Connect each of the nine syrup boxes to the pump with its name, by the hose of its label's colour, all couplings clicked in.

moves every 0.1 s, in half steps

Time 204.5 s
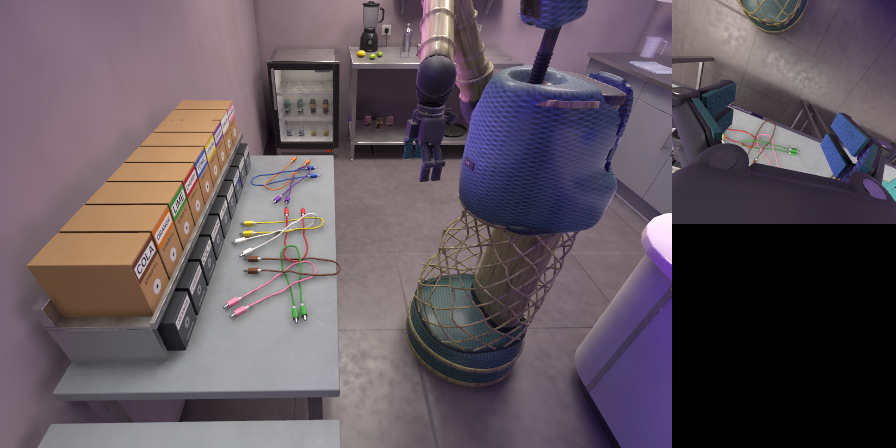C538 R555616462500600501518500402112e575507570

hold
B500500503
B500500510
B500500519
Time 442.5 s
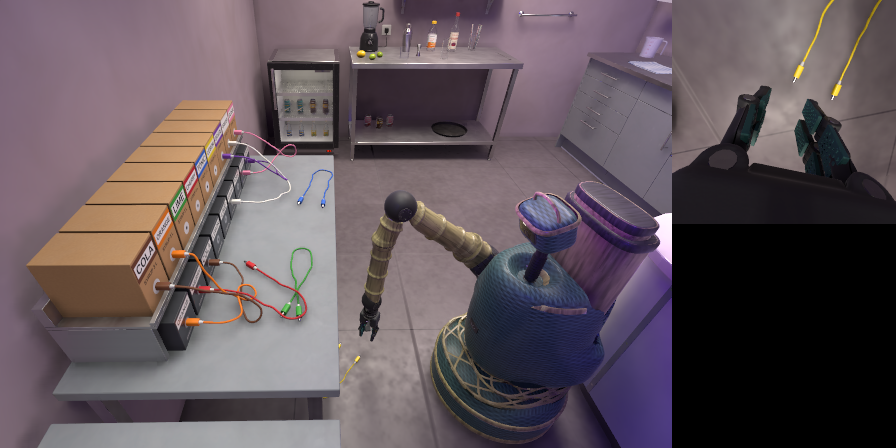C538 R539860511500600500412500548044e557683518

hold
hold
R466516505502500499500
R432534511503500497500
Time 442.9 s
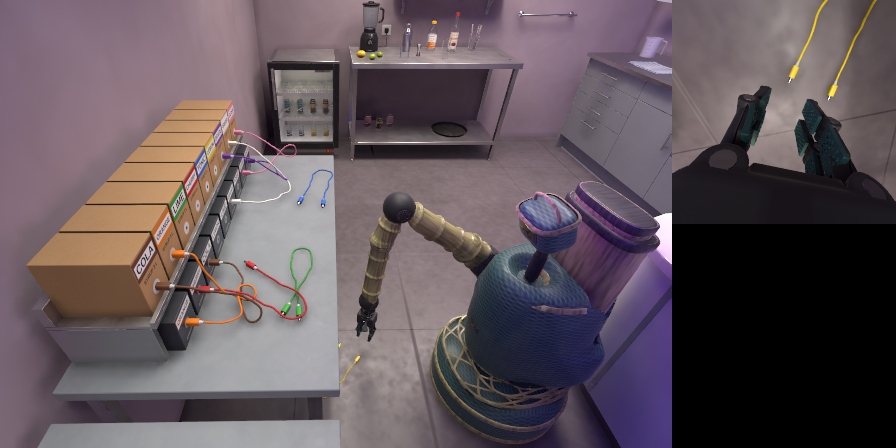C538 R534863512500600501412500548044e556685518

R409550516509500495500
R395552519513500494500e456570493
R396552516513502494500e456574495
R404548516511502496500e461570496
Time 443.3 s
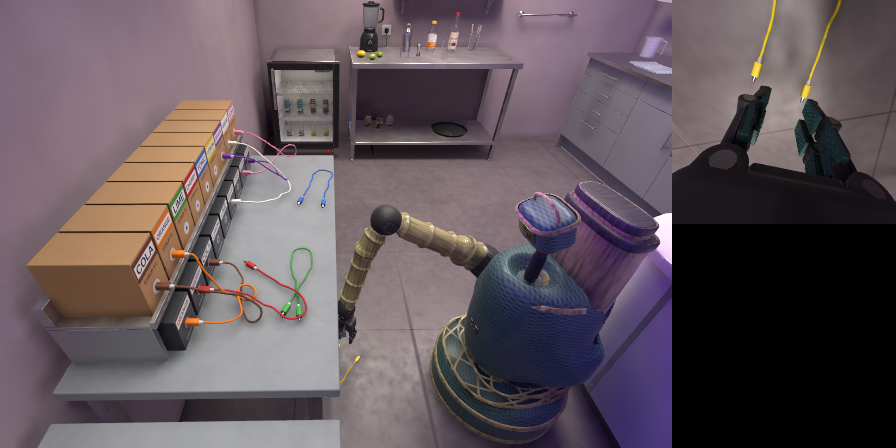C538 R512874516506599509413501549044e546700519

R422538512508500498500e470558497
R440530511e477544501
R466516505e487524500
Re497506499
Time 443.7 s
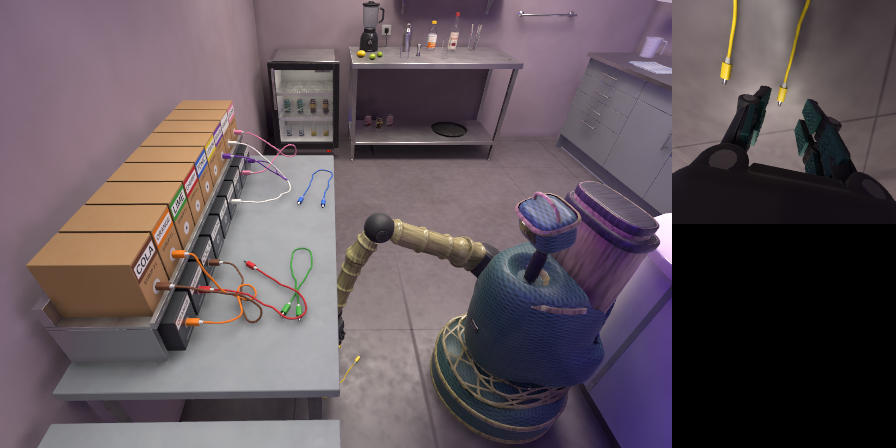C538 R501879518507599511413501549044e541710520

hold
hold
hold
hold
R502528499500498500486
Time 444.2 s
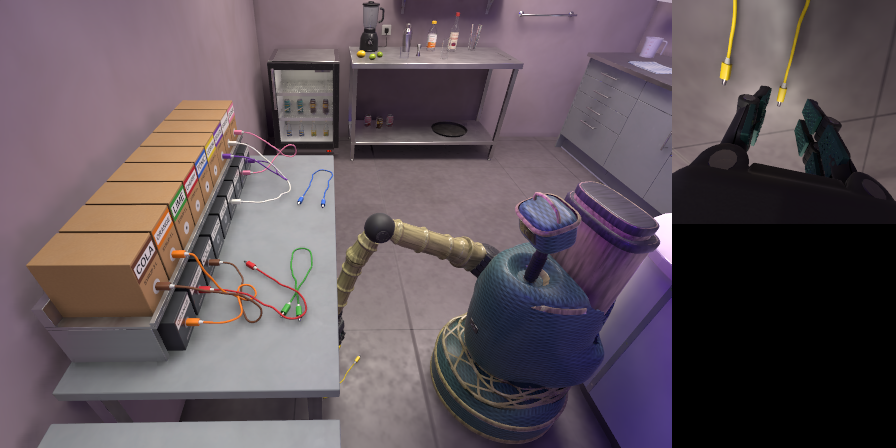C538 R501879518507599511413500548044e541710520

R503558497500496500500
R503572497500496500500
R501568497499496503500e479558492
R504566499e481558493
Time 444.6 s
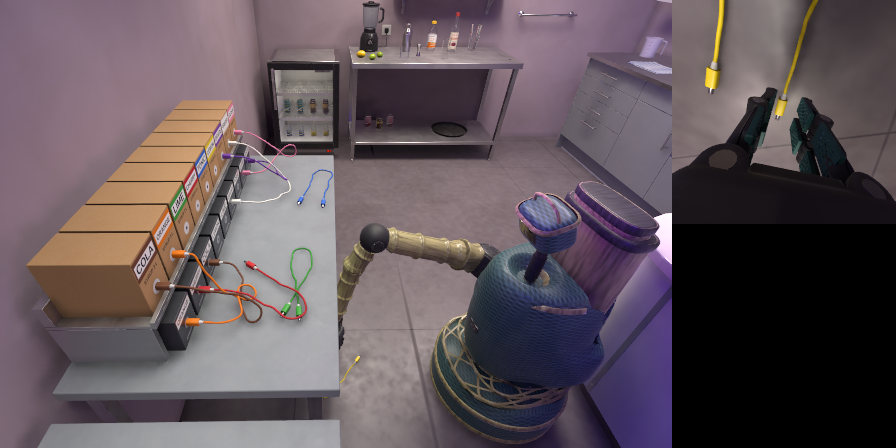C538 R502893517506599511411500546030e536722517

R502562499501498502500e483558493
R499546498e489540493
R500530500e492528496
R500516500e496516495
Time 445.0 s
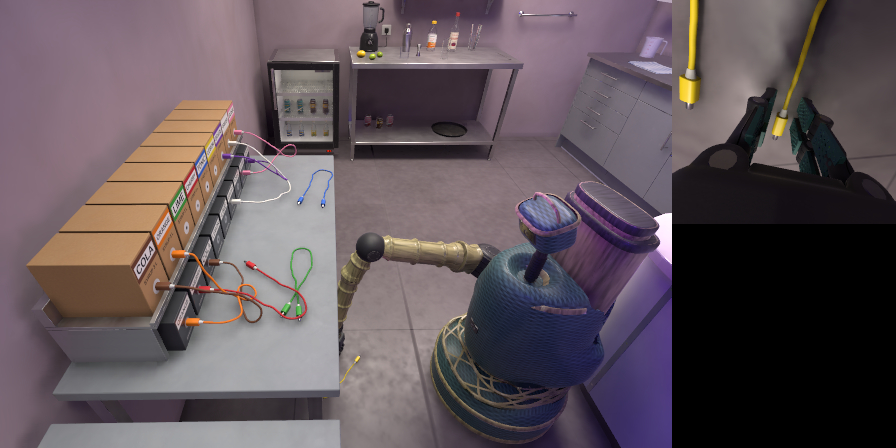C538 R502904517506599511411500545030e533731516

R500506500e499504498
Re500502500
hold
R500502500500500500500
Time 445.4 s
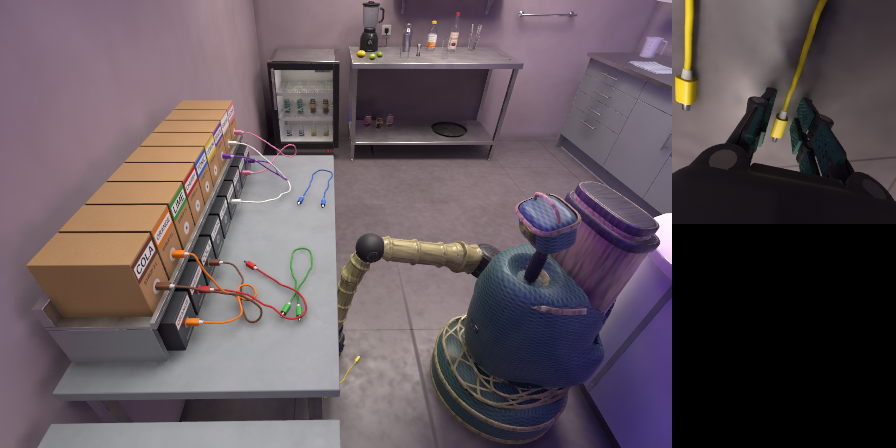C538 R502905517505599511411500545030e533732517

R500502500500500500470
hold
hold
hold
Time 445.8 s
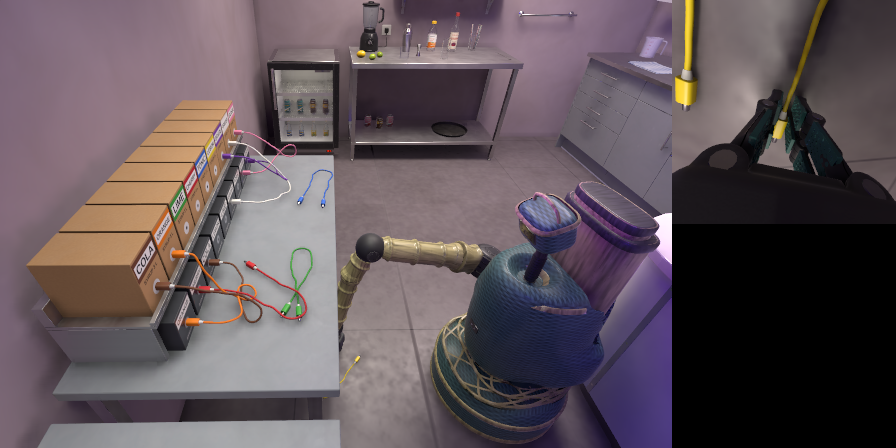C538 R502905517505599511411500545015e533732517

hold
hold
R504466499
R510428497500498500500
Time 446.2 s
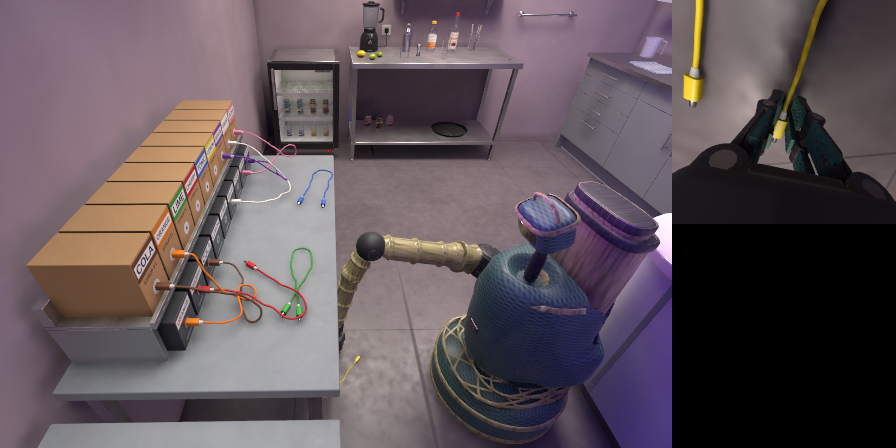C538 R503900517505599511411500545015e534730516

R523400486500492500500
R544398473499484498500
R560404458500474500500
R574416449499466498500
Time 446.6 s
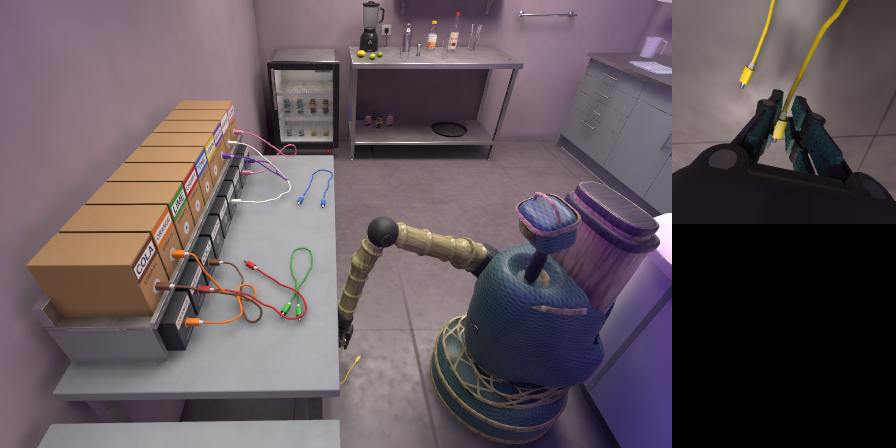C538 R513879510503599511405499530015e543708511

R584428442499462498500e554420453
R584430440499462498500e558422452
R580422441499460498500e564420459
R573412445499458498500e571414478
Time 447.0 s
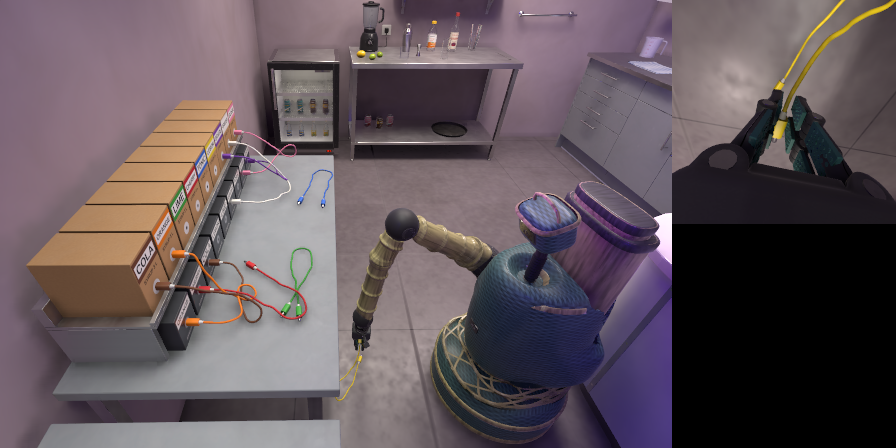C538 R531862497499599511400499501015e557690500

R560402451499458498500e573410504
R547394458499458498500e574408529
R533386464499458498500e573408559
R522382470499456498500
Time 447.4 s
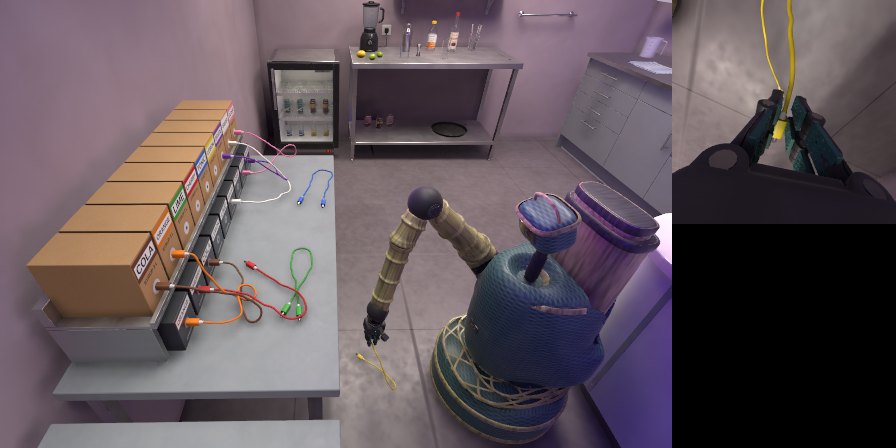C538 R540838489496599511405499469015e574669503

R511376475499456496500
R503374482499456496500e558434622
R496376487497456499500e553448632
R494374487497456499500e550462631
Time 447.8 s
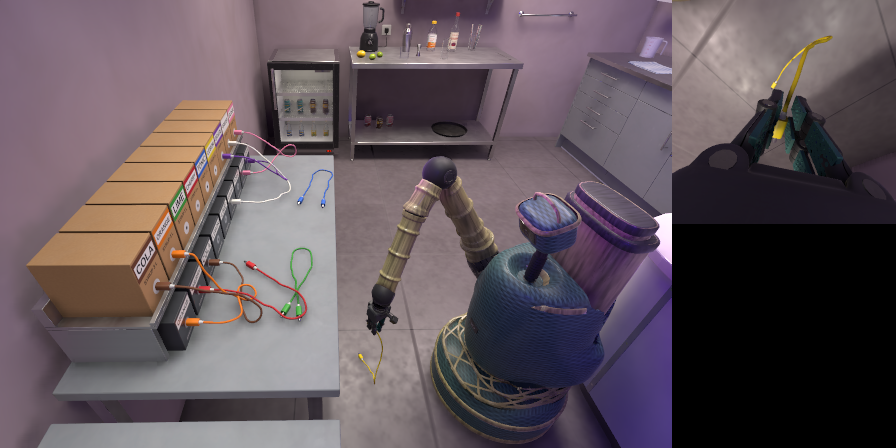C538 R541811485493599508421499439015e589654527

R492374488499456498500e546474626
R490374488499456498500e542484619
R491374490499456498500e539494609
R493374490501456497500e534500600
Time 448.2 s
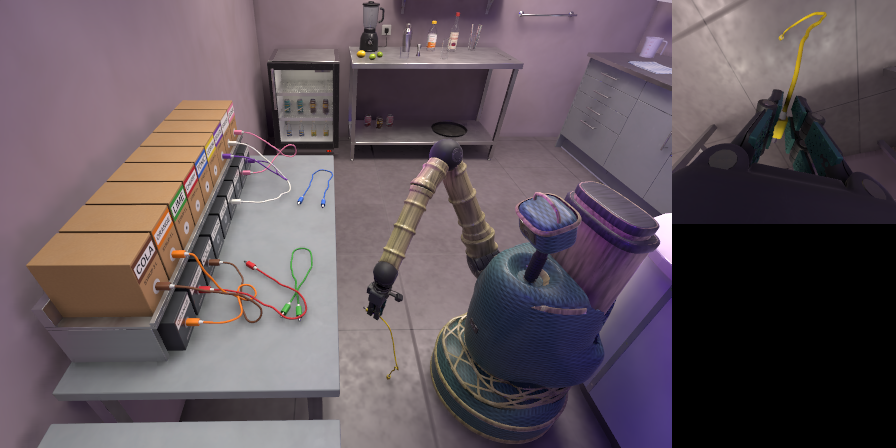C538 R540783483492600505445500416015e599650552

R493374490502458499500e528506588
R490374488499458498500e522508577
R490372488499458498500e519510565
R492374488499460498500e513510555
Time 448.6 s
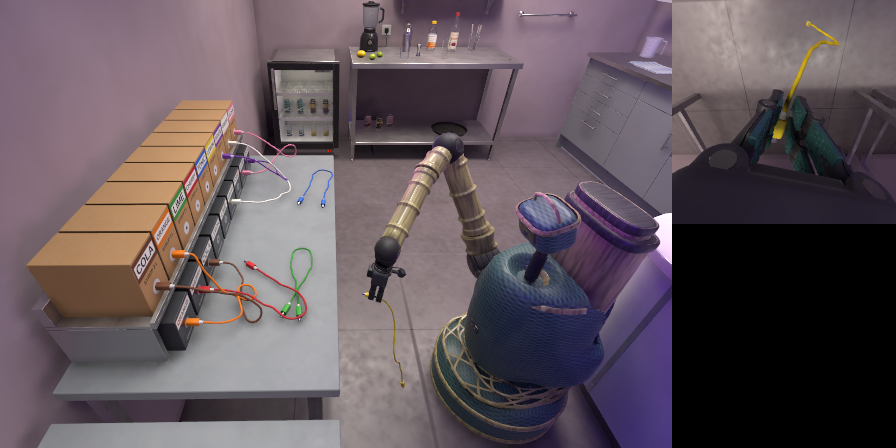C538 R538756480491600502474500403015e605651569

R492374488499462498500e490526560
R491374490500464500500e475536558
R489376493501470497500e465538549
R493374490501478497500e478522522
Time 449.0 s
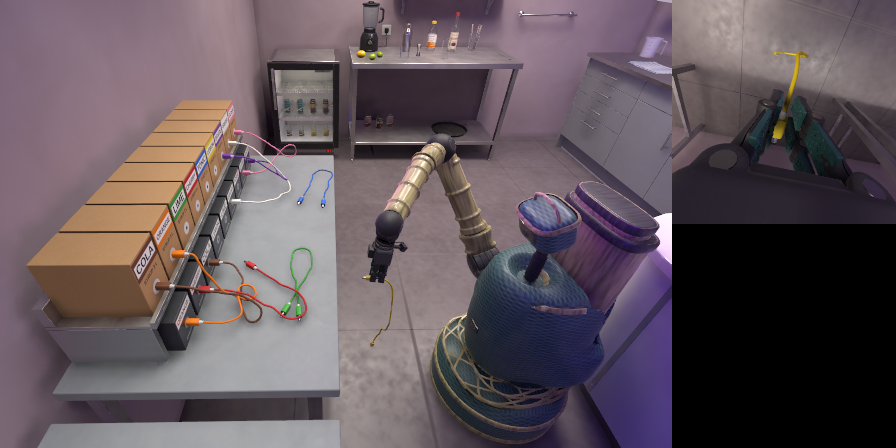C538 R536728478492600500499500400015e602657581

R491380490500488500500e499498496
R494386489500496500500e497498490
R495402491e483506493
R492426494e487504492
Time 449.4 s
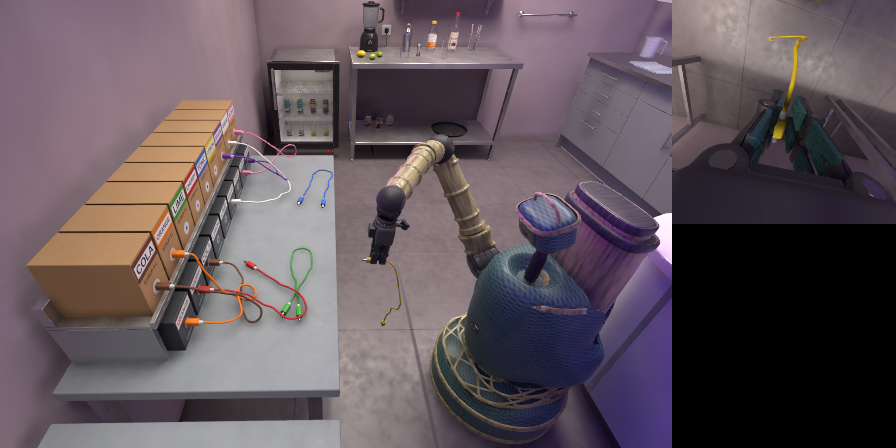C538 R535705476492600500502500400015e601658580

R495456497
hold
hold
R500500500
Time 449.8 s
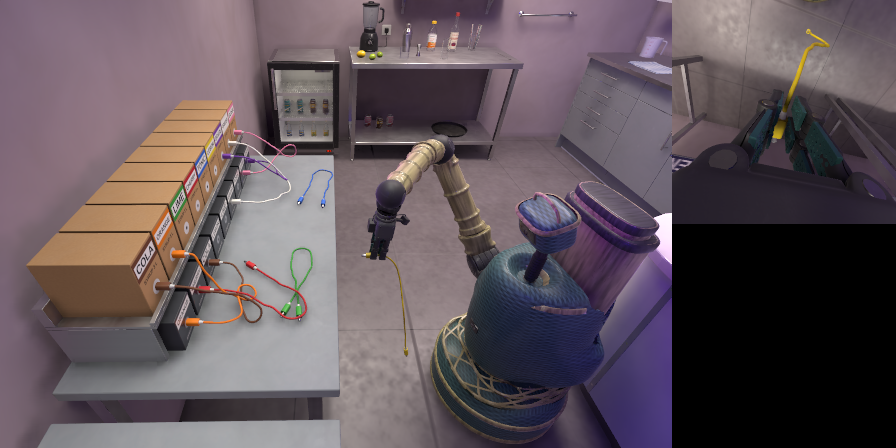C538 R535702475492600500502500400015e600657579

hold
hold
hold
hold
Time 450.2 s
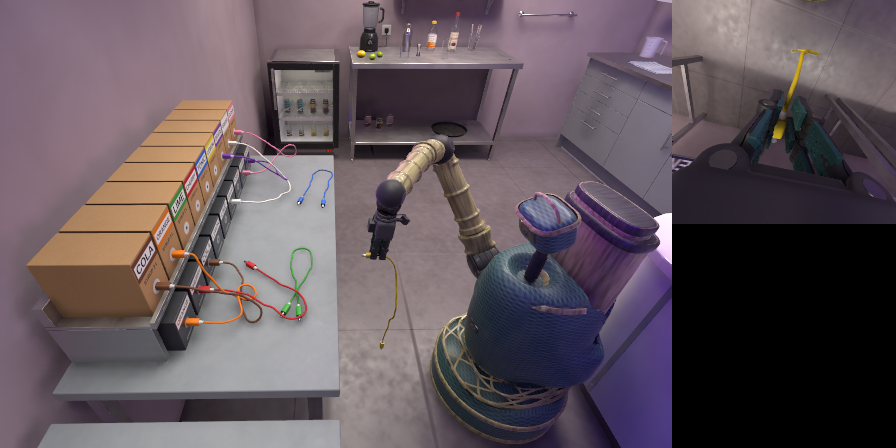C538 R535702475492600500502500400015e600657579

hold
R500498500
R500492500e498494501
R500484500e498486501
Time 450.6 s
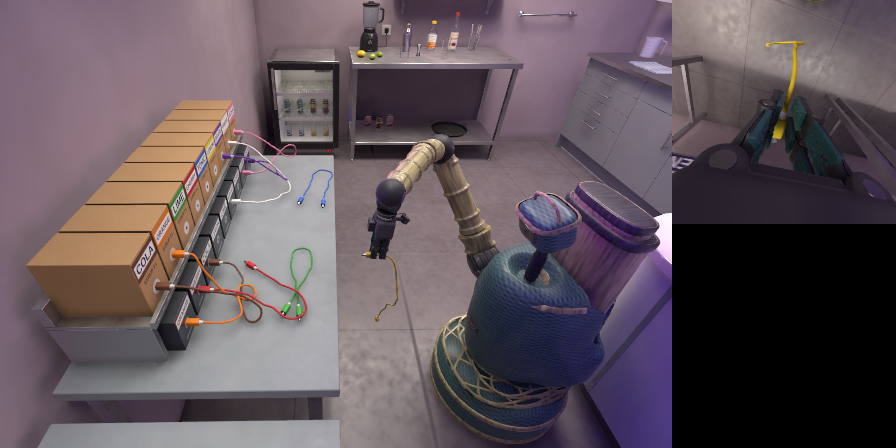C538 R535701476492600500502500400015e600657579

R502478499e500476500
R502470499e500470500
R499462498e500464500
R499454498e501460497
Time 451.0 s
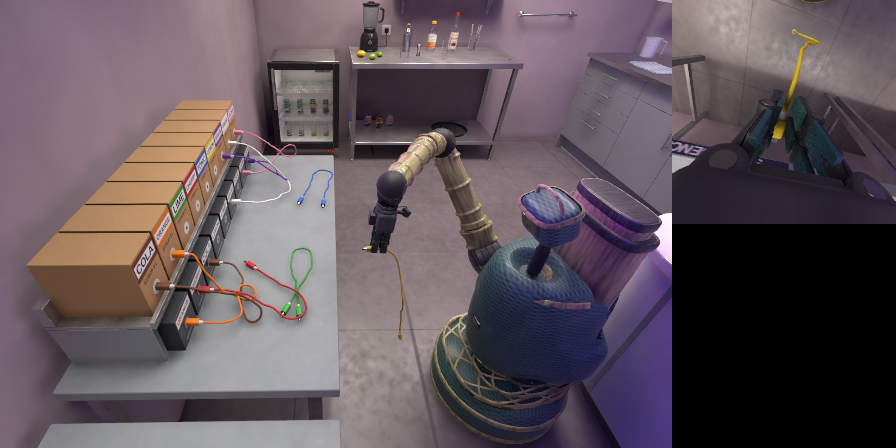C538 R535693475492600500502500400015e600650579

R500452500e501458497
R502454499e502458499
R500456500e502458499
R500458500e500460500
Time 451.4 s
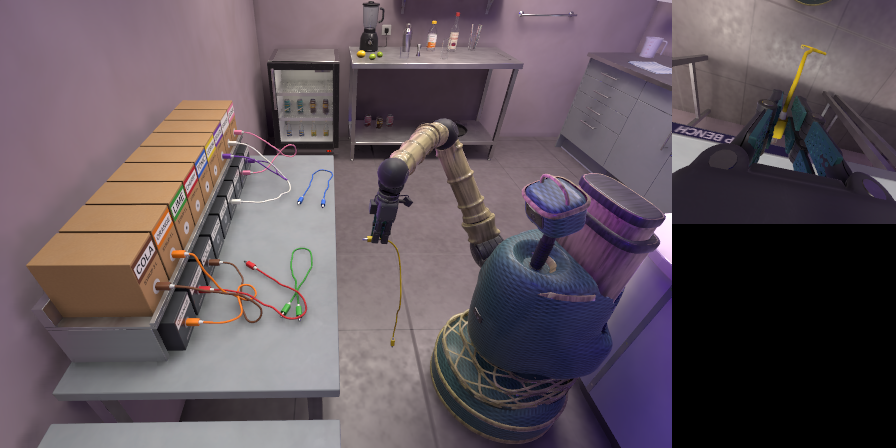C538 R535683475492600500502500400015e601641579

R500462500e498460501
R500458500e500458500
R502458499e500458500
R502458499e500458500
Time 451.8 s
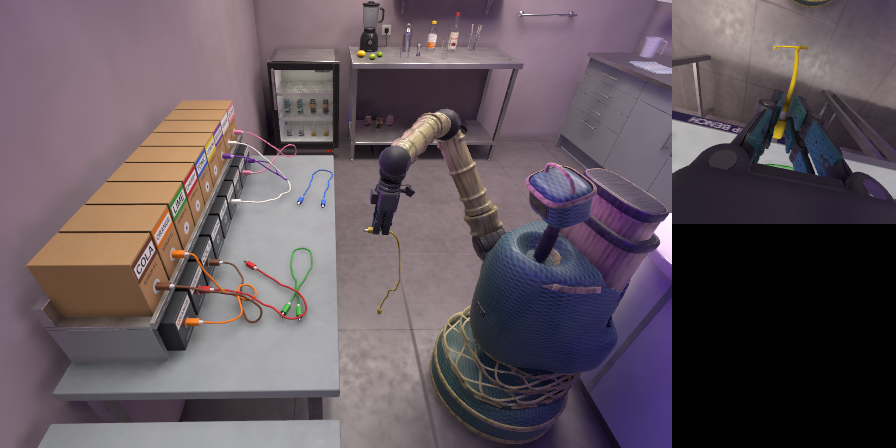C538 R535674475492600500502500400015e600632579

R500458500e500458500
R499458498e500458500
R499458498e500458500
R500460500e500460500
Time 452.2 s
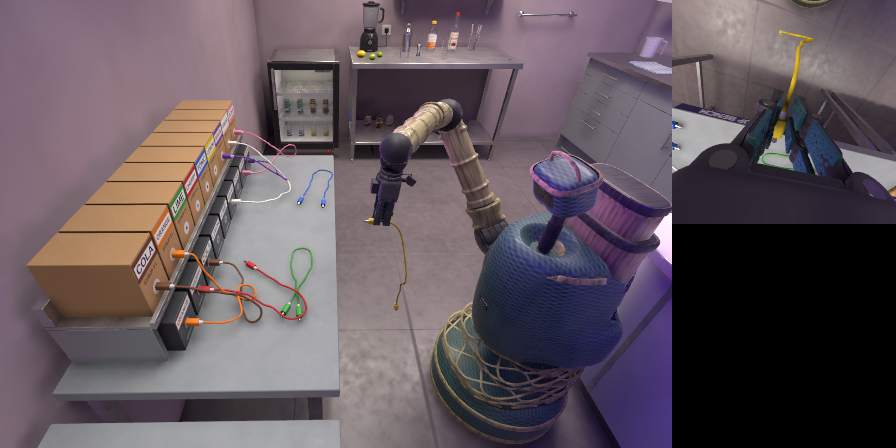C538 R535665475492600500502500400015e600623579

R500460500e500462500
R500462500e500462500
R502460499e500460500
R502460499e500460500
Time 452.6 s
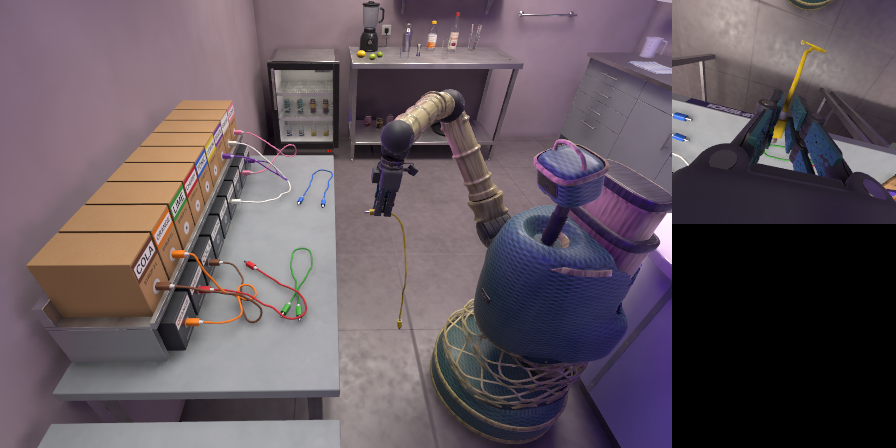C538 R535656476492600500502500400015e600614579

R500458500e500460500
R500458500e500460500
R502460499e500460500
R501460497e500460500
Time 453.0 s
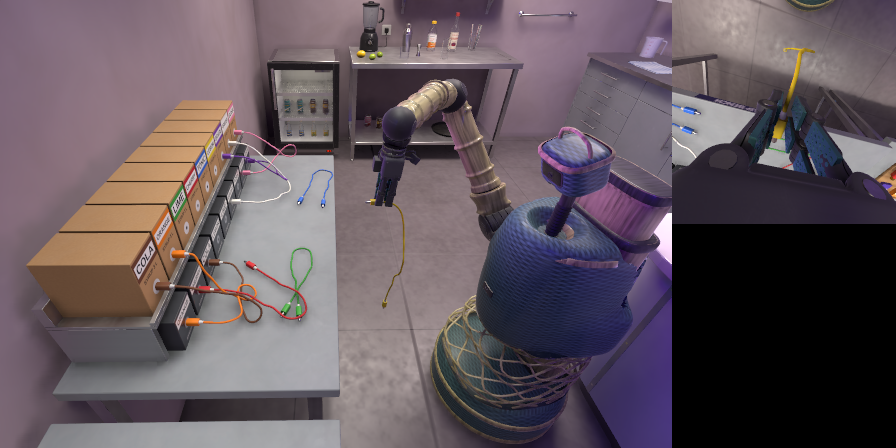C538 R535647476492600500502500400015e601605579

R499462498e498460501
R500458500e500458500
R500456500e500458500
R502458499e500460500
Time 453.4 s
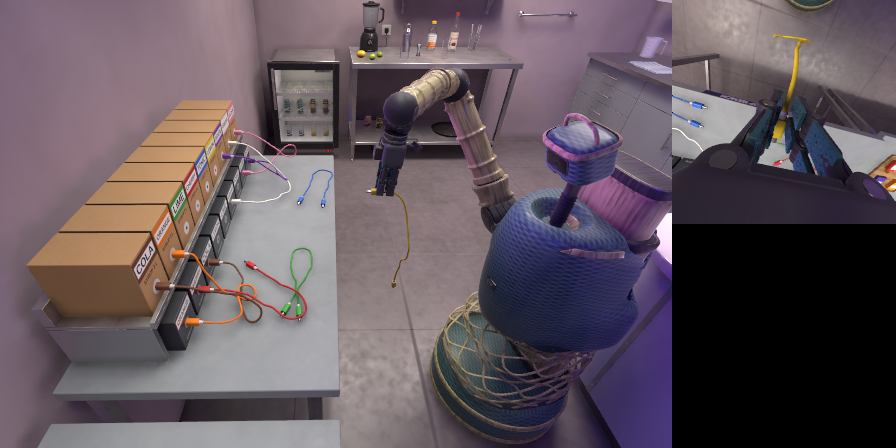C538 R535638475492600500502500400015e600596579

R500462500e500460500
R500464500e498460501
R499468498e497462503
R499476498e497470503
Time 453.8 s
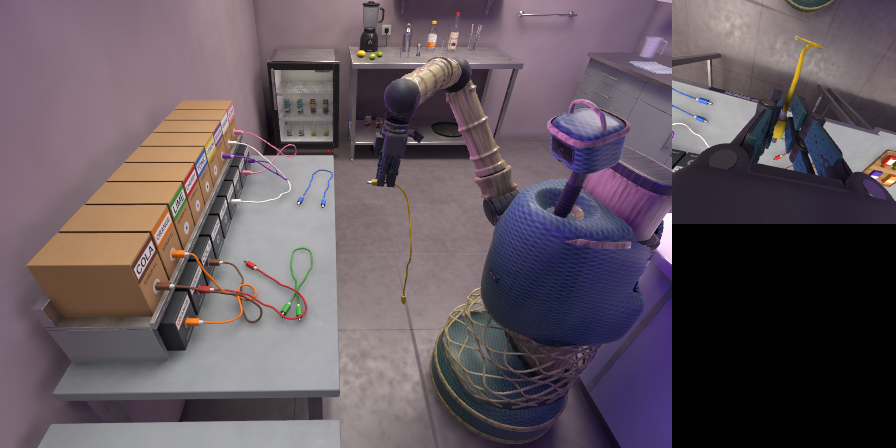C538 R535631475492600500502500400015e600587579

R500486500e498482501
hold
hold
hold
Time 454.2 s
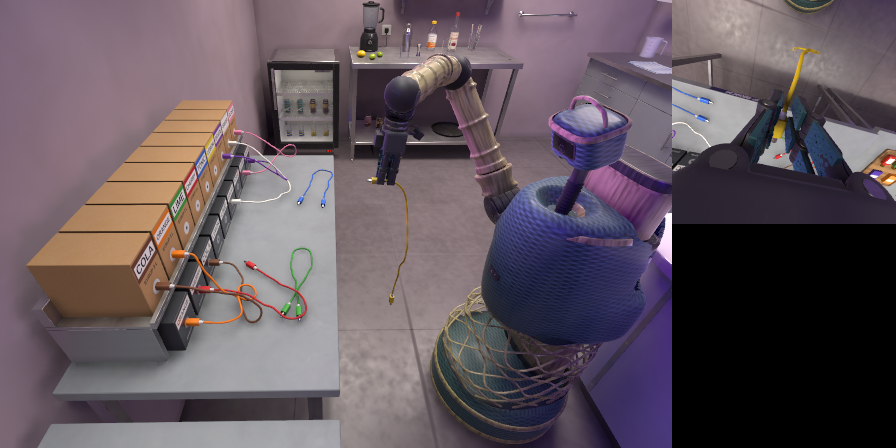C538 R535630476492600500502500400015e600585579

hold
hold
hold
hold
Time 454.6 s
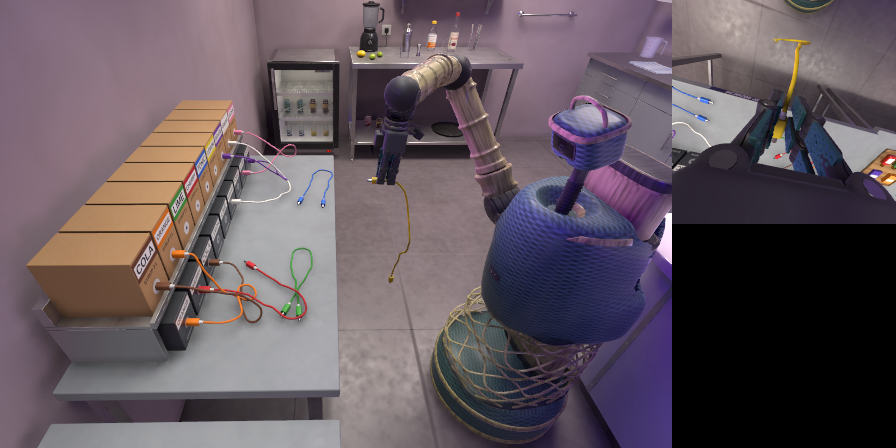C538 R535630476492600500502500400015e600585579

hold
hold
R502496499
R502490499e500492500
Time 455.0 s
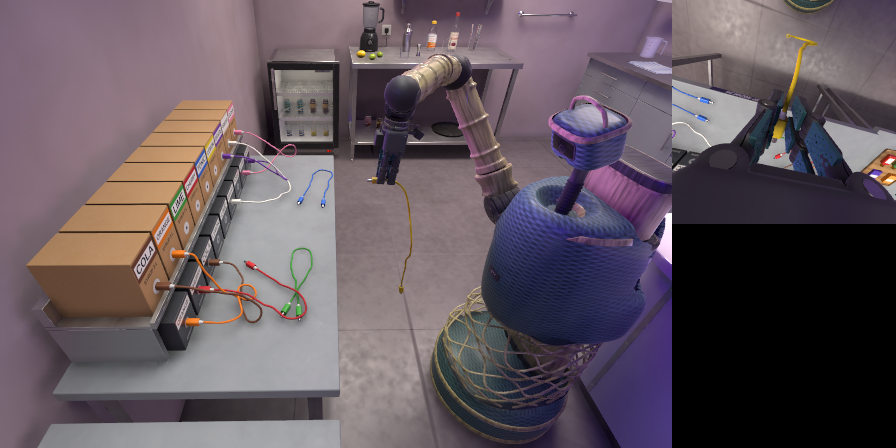C538 R535629476492600500502500400015e600585579

R499484498e500484500
R499476498e500476500
R502468499e500468500
R502460499e500460500
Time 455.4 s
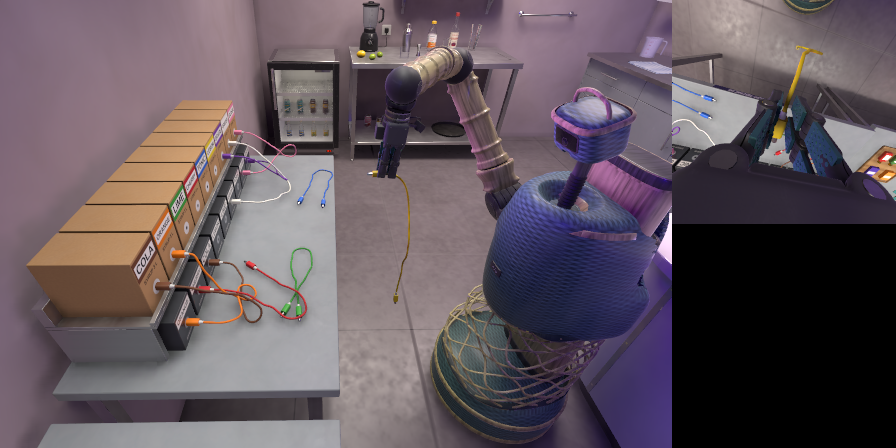C538 R535623476492600500502500400015e600580579

R500454500e502456499
R500448500e503456497
R502450499e501458497
R502456499e500460500
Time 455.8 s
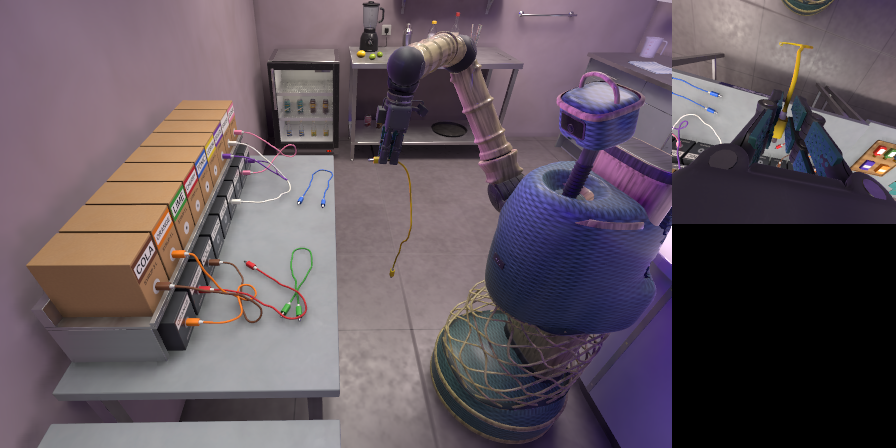C538 R535612476492600500502500400015e600570579

R499460498e500460500
R499460498e500460500
R500458500e500460500
R500460500e500460500
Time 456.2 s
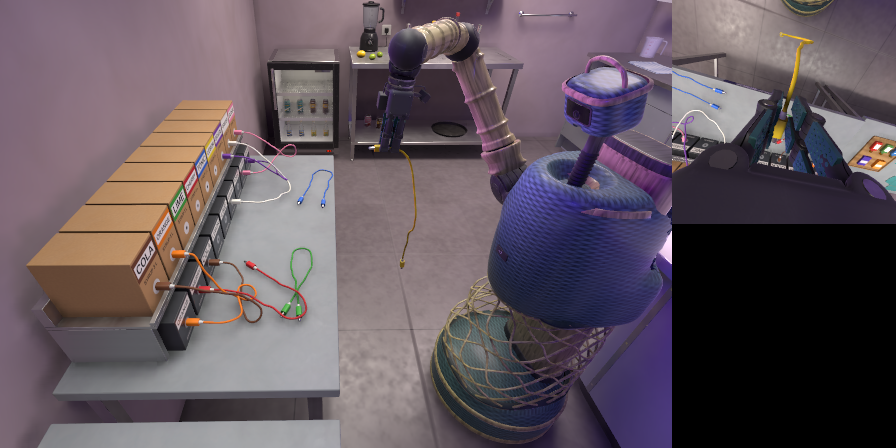C538 R535603475492600500502500400015e600561579

R500460500e500460500
R502460499e500460500
R502460499e500460500
R500458500e500460500
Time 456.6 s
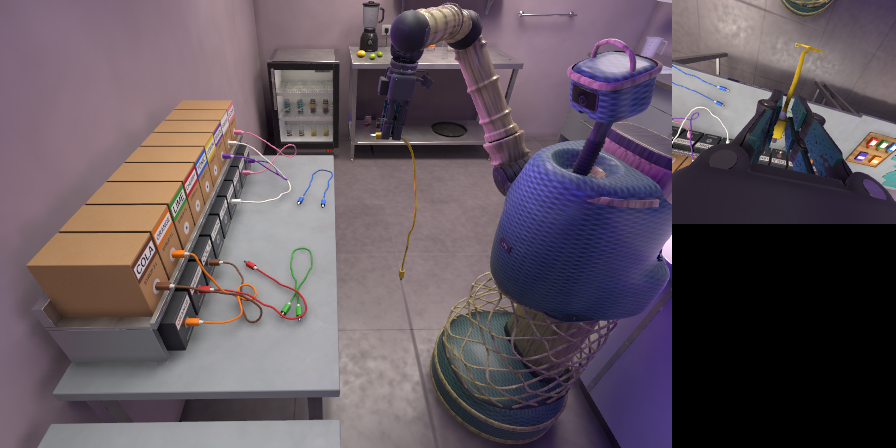C538 R535595476492600500502500400015e600553579

R499458498e500460500
R501462497e500460500
R502460499e500460500
R500460500e500460500
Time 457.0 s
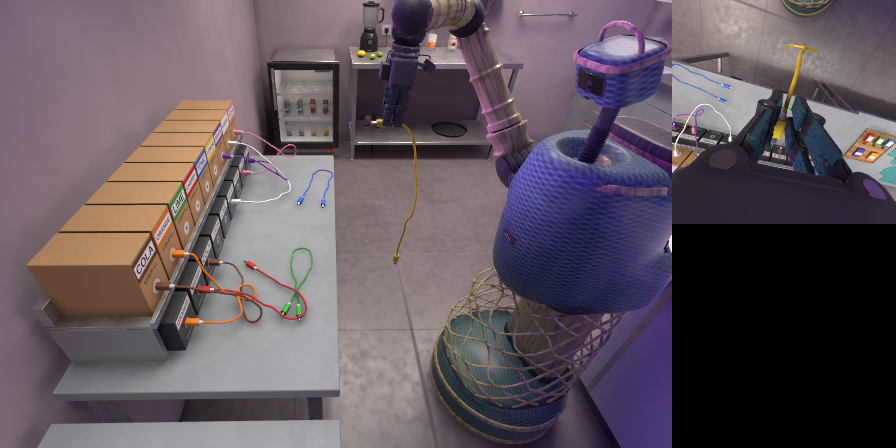C538 R535586475492600500502500400015e600544579

R500458500e500460500
R500460500e500460500
R501460497e500460500
R501460497e500460500
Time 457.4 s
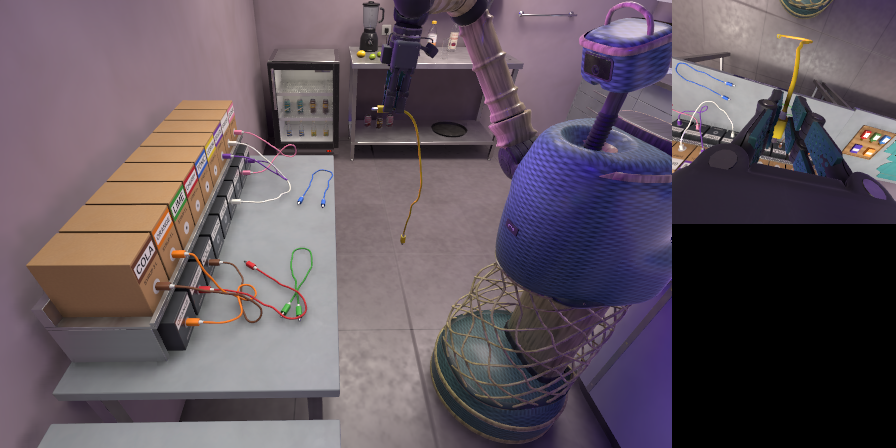C538 R535577475492600500502500400015e600535579

R500460500e500460500
R500458500e500460500
R500458500e500460500
R502462499e500460500
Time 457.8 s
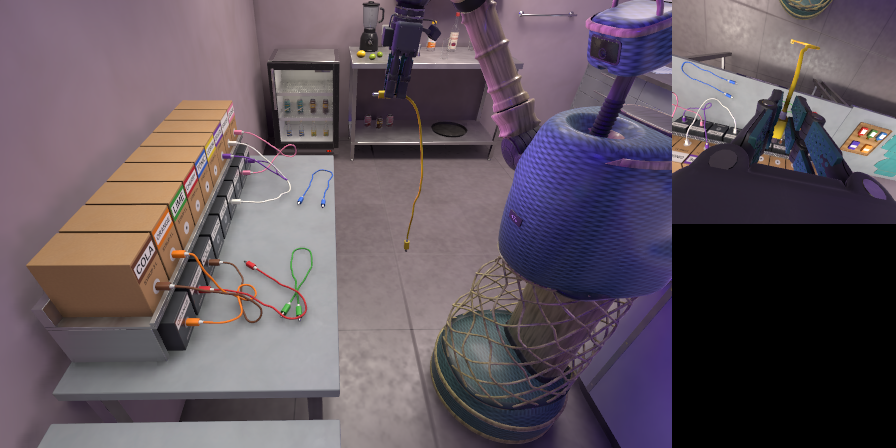C538 R535568476492600500502500400015e600526579

R501460497e500460500
R499460498e500460500
R500462500e498460501
R500468500e497462503
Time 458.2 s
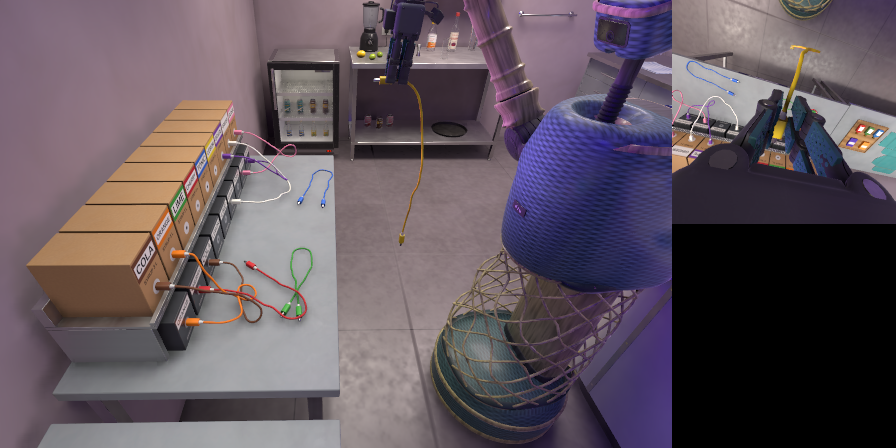C538 R535560475492600500502500400015e600517579

R500476500e497468503
R502486499e499482503
Re500494500
R499496498
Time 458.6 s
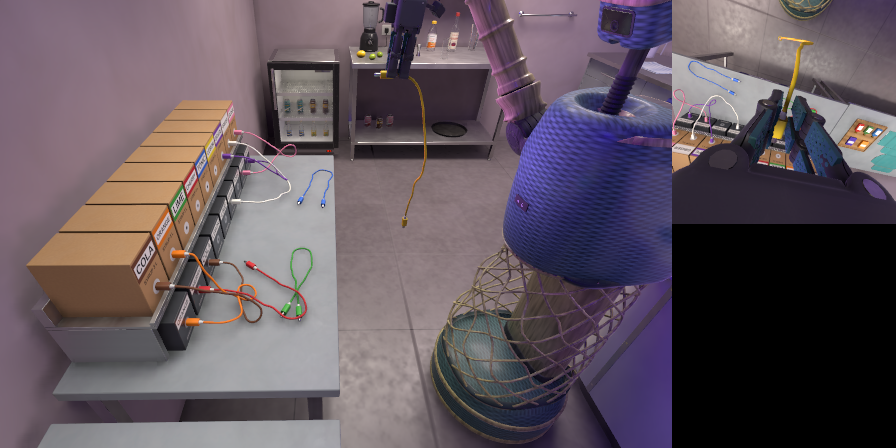C538 R535557476492600500502500400015e600512579

hold
hold
hold
hold
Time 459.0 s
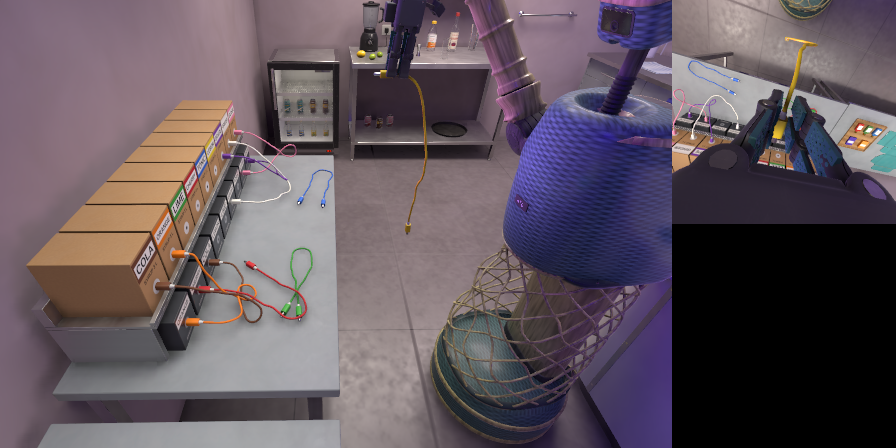C538 R535557475492600500502500400015e600512579

hold
hold
hold
hold
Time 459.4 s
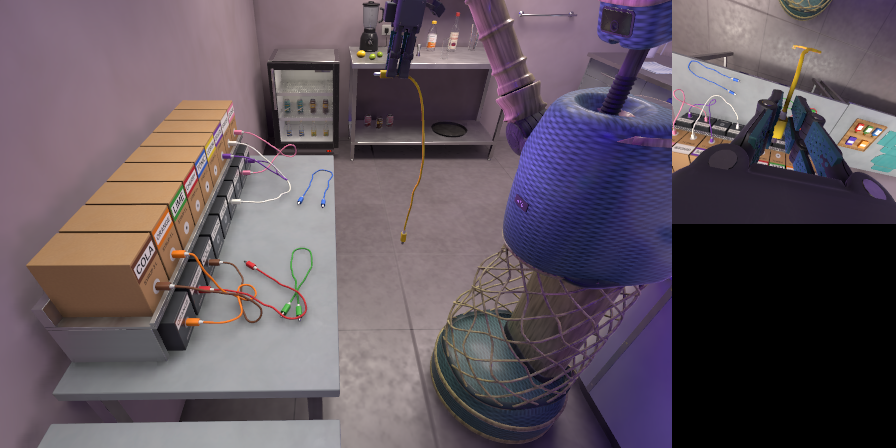C538 R535557475492600500502500400015e600512579

B501500500
B510500500
B523500500
B536500499
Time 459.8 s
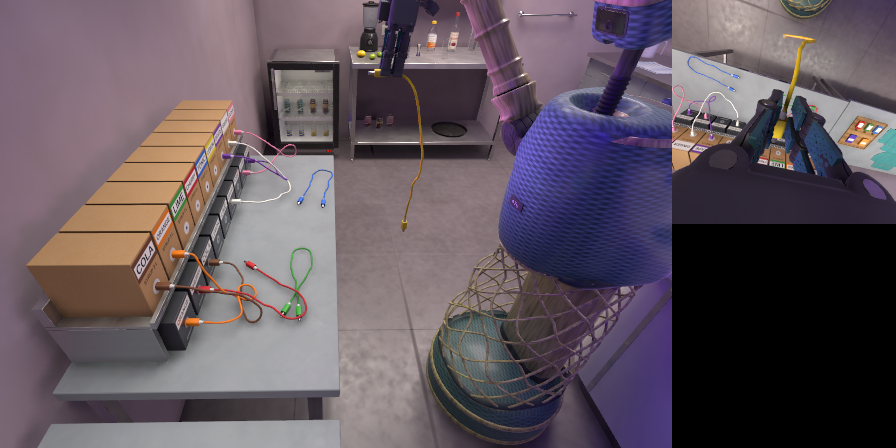C538 R529557474491600500502500400015e595512578

B547500499
B554500498
B558500498
B559500499
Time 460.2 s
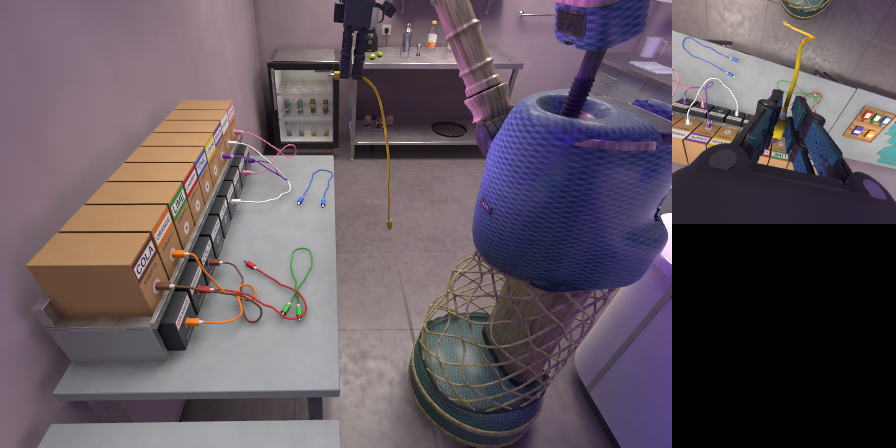C538 R504557471492600500502500400015e573512575

B554500499
B546500499
B536500500
B522500500
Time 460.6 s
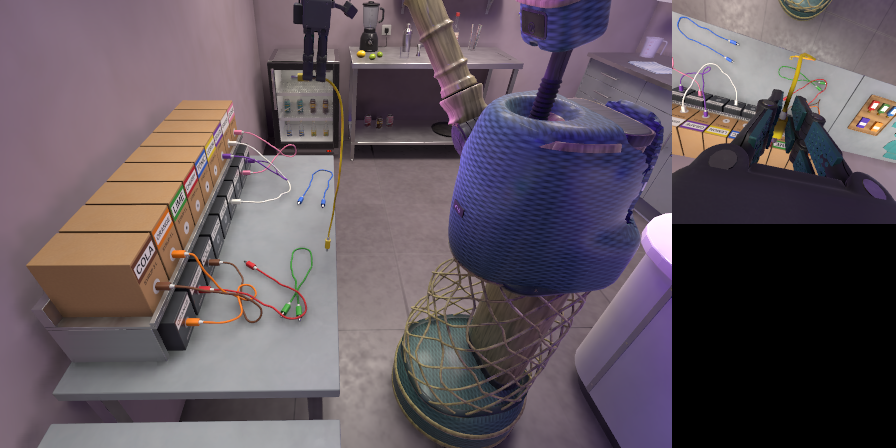C538 R485557468492600500502500400015e553512572

B509500500
R509496501
hold
hold
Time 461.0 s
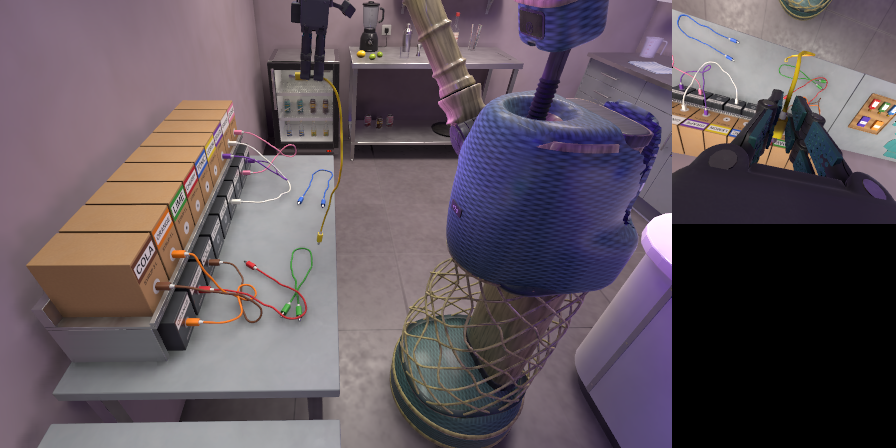C538 R485557468492600500502500400015e551512571

hold
hold
hold
hold
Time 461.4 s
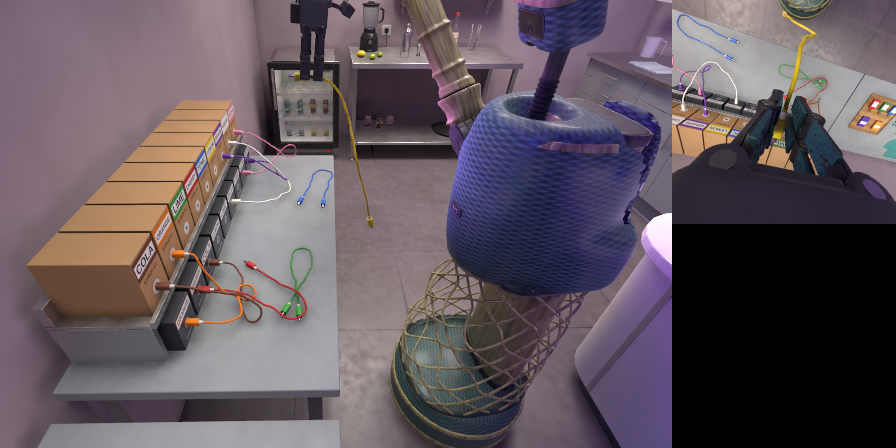C538 R485557468492600500502500400015e551512571

hold
hold
hold
hold
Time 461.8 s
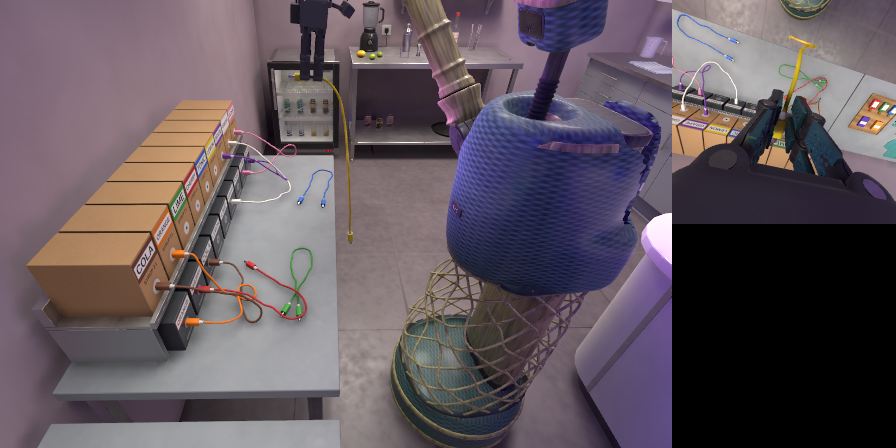C538 R485557468492600500502500400015e551512571

hold
hold
hold
hold
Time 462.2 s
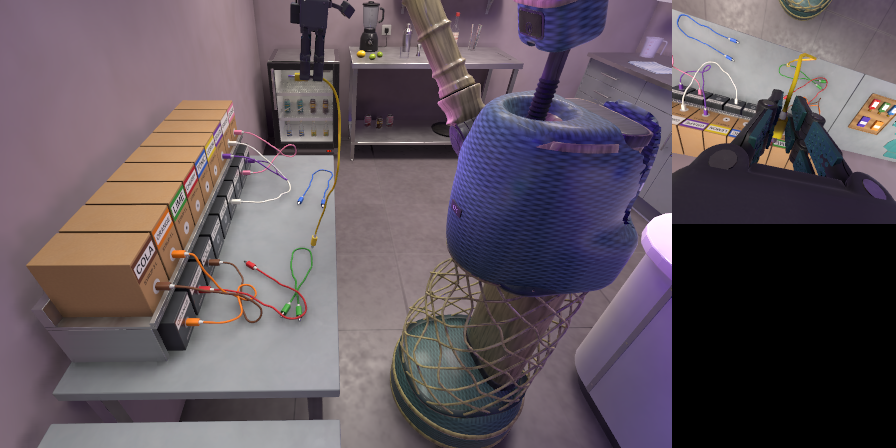C538 R485557468492600500502500400015e551512571

hold
hold
hold
hold
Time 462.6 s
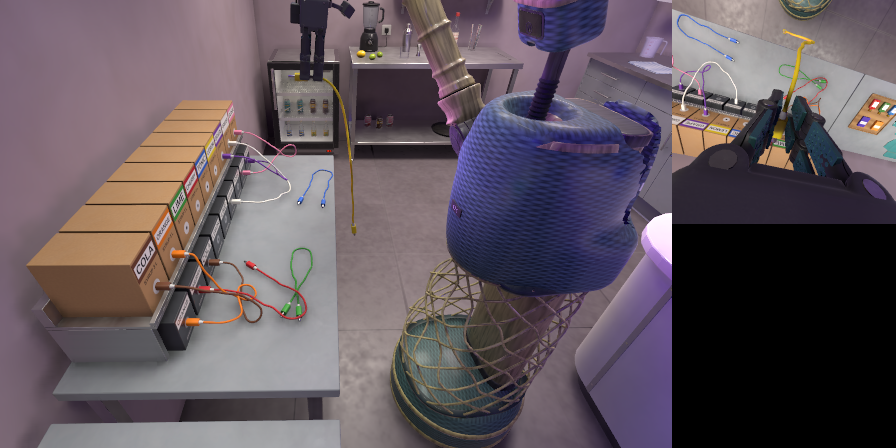C538 R485557468492600500502500400015e551512571

hold
hold
hold
hold
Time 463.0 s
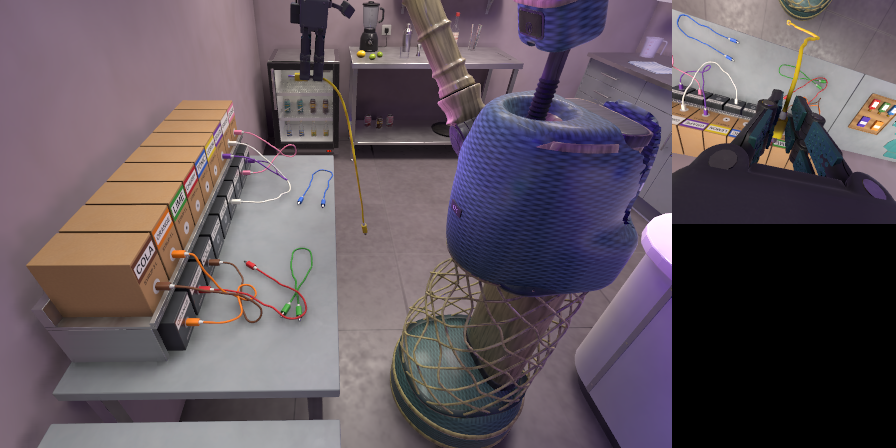C538 R485557468492600500502500400015e551512571

hold
hold
hold
R462500499
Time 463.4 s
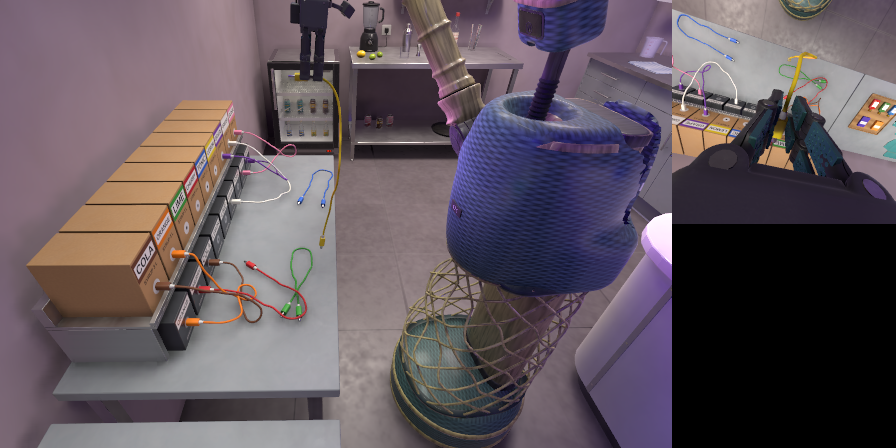C538 R484557468492600500502500400015e551512571

R420500500
R390502497e444518463
R375500498e436524457
R372500499e436526449
